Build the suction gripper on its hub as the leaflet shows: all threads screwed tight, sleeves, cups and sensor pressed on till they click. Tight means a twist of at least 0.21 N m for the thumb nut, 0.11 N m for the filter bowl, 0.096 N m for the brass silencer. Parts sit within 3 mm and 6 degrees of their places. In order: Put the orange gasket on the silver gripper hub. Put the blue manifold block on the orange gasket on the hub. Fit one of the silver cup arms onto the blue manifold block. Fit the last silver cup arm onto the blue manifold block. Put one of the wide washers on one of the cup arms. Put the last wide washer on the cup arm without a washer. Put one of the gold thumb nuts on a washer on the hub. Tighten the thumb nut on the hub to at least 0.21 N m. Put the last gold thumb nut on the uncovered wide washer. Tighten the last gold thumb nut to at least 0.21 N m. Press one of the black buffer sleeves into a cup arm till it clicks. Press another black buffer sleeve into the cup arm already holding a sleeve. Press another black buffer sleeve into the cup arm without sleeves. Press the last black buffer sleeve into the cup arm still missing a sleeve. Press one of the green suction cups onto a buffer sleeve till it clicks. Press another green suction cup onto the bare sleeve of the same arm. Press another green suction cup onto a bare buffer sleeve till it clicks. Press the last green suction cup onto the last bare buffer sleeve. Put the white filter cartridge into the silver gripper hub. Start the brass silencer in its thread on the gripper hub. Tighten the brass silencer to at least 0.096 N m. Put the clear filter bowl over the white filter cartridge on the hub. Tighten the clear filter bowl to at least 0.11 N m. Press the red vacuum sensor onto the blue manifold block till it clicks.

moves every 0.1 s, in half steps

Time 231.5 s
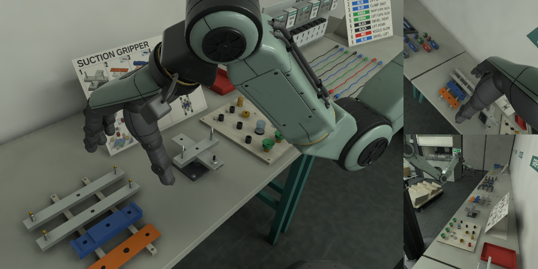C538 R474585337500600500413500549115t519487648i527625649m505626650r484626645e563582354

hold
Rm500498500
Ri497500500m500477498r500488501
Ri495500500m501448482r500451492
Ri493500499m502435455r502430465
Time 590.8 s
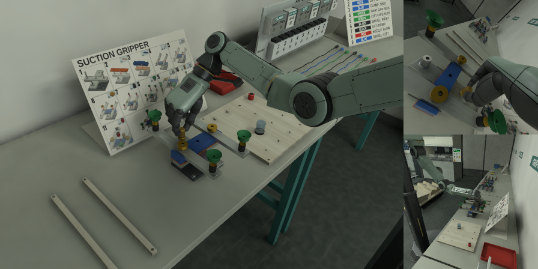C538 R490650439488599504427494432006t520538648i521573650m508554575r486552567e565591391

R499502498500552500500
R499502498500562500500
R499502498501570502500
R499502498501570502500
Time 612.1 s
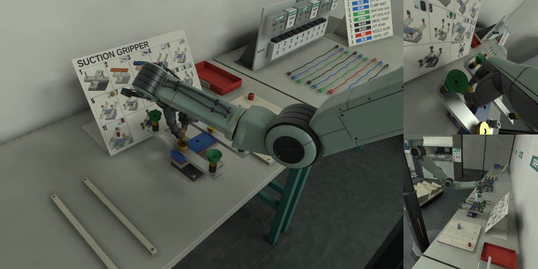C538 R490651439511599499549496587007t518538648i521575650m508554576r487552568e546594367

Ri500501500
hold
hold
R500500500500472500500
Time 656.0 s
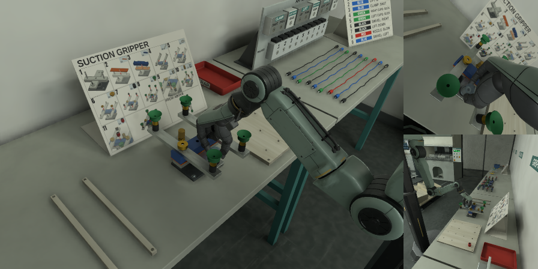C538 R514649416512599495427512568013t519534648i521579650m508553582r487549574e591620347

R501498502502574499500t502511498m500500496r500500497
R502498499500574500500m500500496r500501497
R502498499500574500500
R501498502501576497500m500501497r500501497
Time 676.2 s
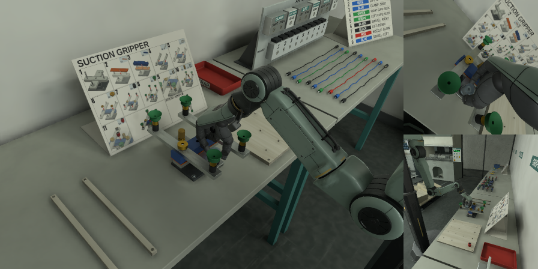C538 R514649415514599498416513553019t519529649i520583650m508552588r487548579e591620348

R500500500499430503500m500500501
R500500500499428503500m500500501
R499500498498424501500
R499498498499428498500t500504500i500497500
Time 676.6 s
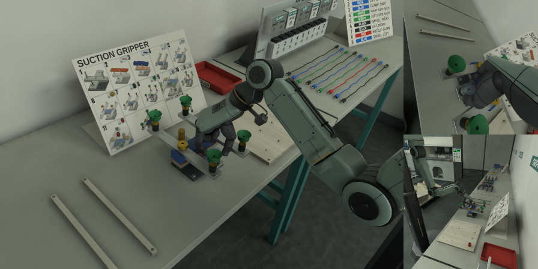C538 R514649415512599506401512499019t519529649i520583650m508552589r487549579e588618355

R500498500500444500500t500507500i501494500
R502500499498474501500t500510500i501491500
R502500499497524499500t500501499i501489500
R500500500497562499500t500504498i501495498
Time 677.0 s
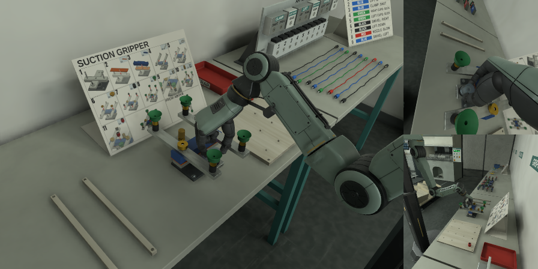C538 R514649415511599507402512483013t519533650i520579651m508552589r487549579e587617358

R500502500500576500500t501510497i501491497m500500497r500500497
R502502504502578499500t503517496i502487495m500500496
R502500504502578499500r500500496
R501500506502576499500t506515496m500500496r500500497
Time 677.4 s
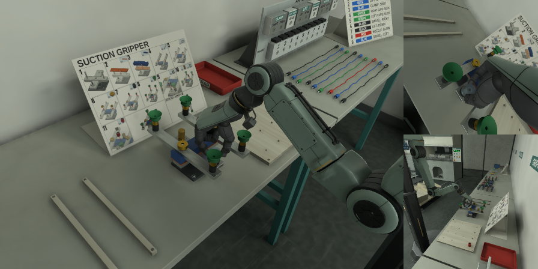C538 R514649415513599499409512539013t514533648i522578650m508552586r487549576e591619349

R503500505502574499500t509515496m500500496r500500497
R506498506502574499500m500500496r500500497
R506498506502564499500m500500496r500501497
R505498504502548499500t506513497i500489497m500500496r500501497
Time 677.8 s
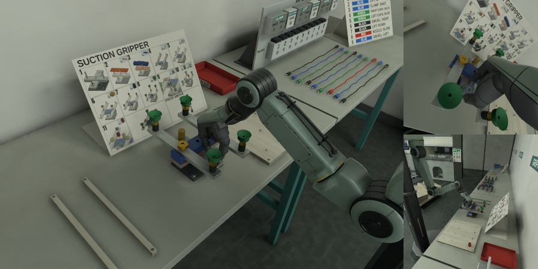C538 R514649415511599493441512579012t517534648i522578650m508552581r487549572e590620346

R504498503502530499500t507515497i500488497r500501497
R503498501501514497500t508515497m500501497r500501497
Rt510515497
Rm500501498r500501498
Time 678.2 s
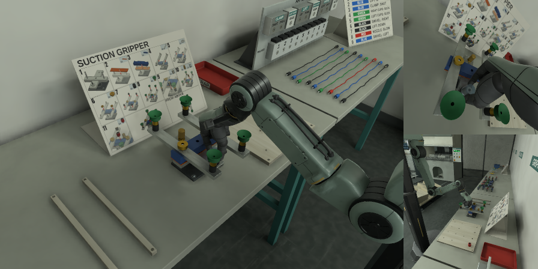C538 R514649415510599492452512587013t515533648i522578650m508553577r487550569e590620346

R502500499500500500500
hold
Rt512516496i500489497r500501500
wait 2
R500500500500500500500
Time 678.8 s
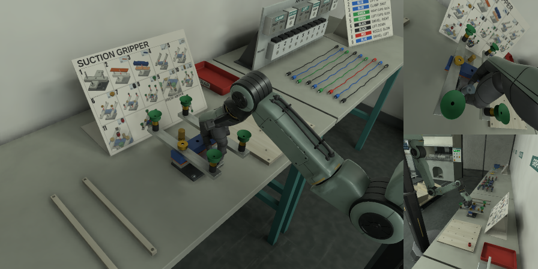C538 R514649415509599492451511586013t516533648i521578650m508554576r487552568e590620346

hold
hold
hold
Rt502513497
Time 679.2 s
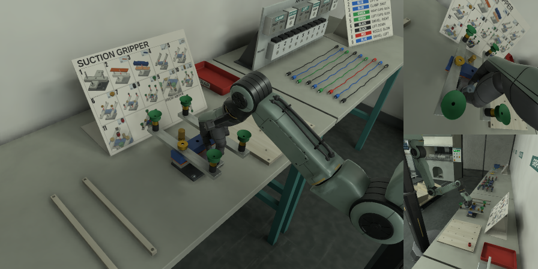C538 R513649415509599492451511586011t524535649i521577650m508554576r487552568e590620345

hold
R504498503t501507498i501494498
R506498503499502498500t500501500i500499500
R508496502498502496500t500499500i500501500
hold
Rt500499500i499500500
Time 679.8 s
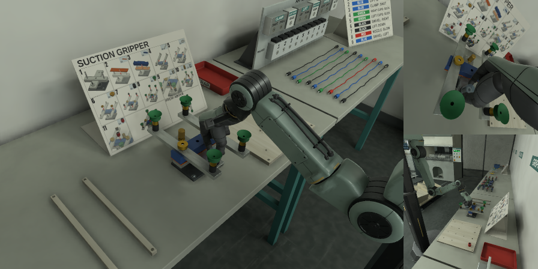C538 R514649415510599492451512587015t525533649i521580650m508554576r487552568e589620346

R503498501500498500500i499500500
R503490501t499496499i499502499
R502470504i500502499
R508452519t499499499i500500499
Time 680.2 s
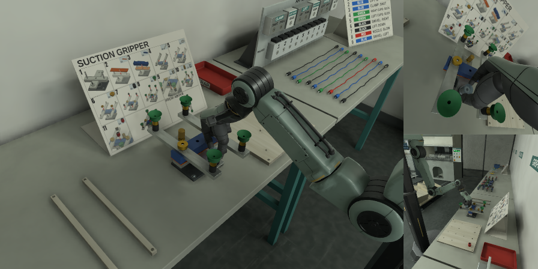C538 R515646416510599492451512586019t524530648i520582649m508554576r487552568e589619347

R517444545503504501500t499501500i500499500m500499503r500499503
R526448570503508501500t497501501m500500507r500497507
R534460589501510502500t497500501i500500501m500500507r500497508
R538476597502512504500t497500500m500500506r500498507
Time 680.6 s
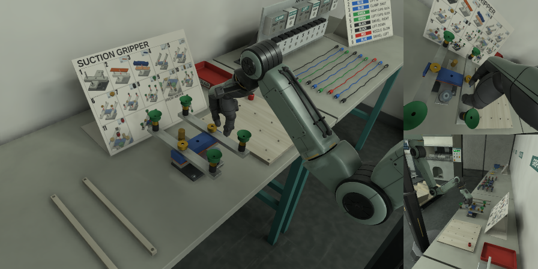C538 R519636427509599493454510588018t522530649i520582650m508553581r487549572e585617355

R539488599504512503500t498500500m500501504r500500505
R540494601505512502500m500500503
R539500599505512502500m500500503r500500502
R540504601506512503500m500500503
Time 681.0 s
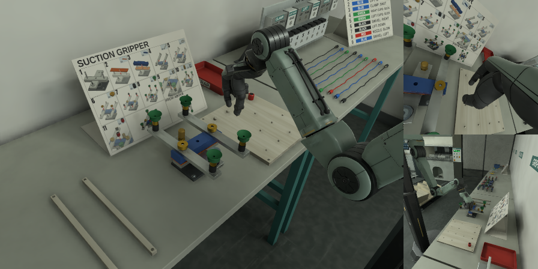C538 R529634452506600494463508593018t520530649i520582650m508553586r487549579e584613366

R540508601506514503500
R539514599506514503500m500500502
R538516597506512503500
R538518597505512502500
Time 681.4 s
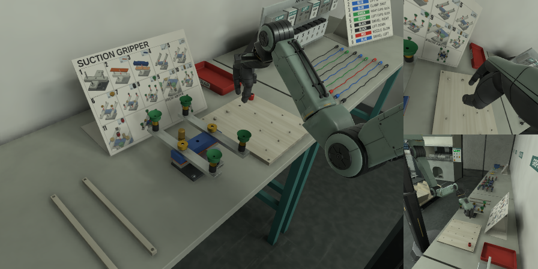C538 R536636472503600496471505596018t520530649i520582650m508553588r487548579e585609377

R538522597505514502500m500500501
R538526597508514502500
R538530596508512502500
R536534592506512503500
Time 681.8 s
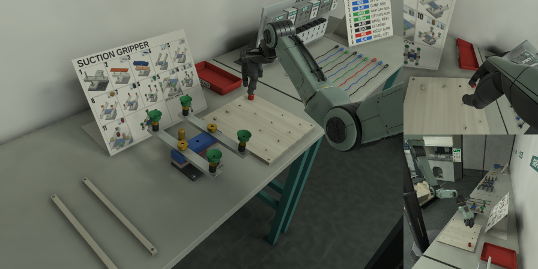C538 R545641494502600498481502598018t520530649i520582650m508553589r487548579e585601389

R532536585506510503500
R530538577507510501500
R525542564
R518544551505504502500
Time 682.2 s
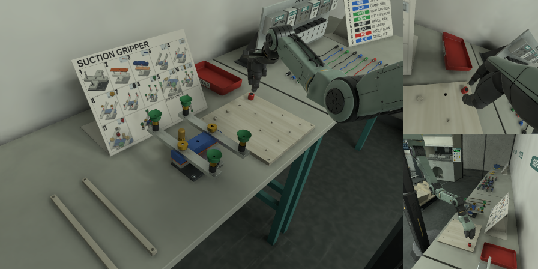C538 R553650514500600501488499599018t520530649i520582650m508553590r487548579e586591401

R512540535
R505532518
R498522505
R497512499
